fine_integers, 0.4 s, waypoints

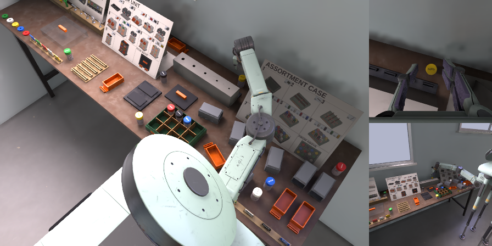R 925 327 116, 41 12 -91, 28 -96 0, 57. Base. Camera 0 -131 1143, 41 37 -83, 67 -74 0
92486,32656,11618,-29802,-4218,-6640,5651,0,0,0

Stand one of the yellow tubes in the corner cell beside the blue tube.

92309,32282,8860,-29824,-4156,-6636,5650,-3,6,1
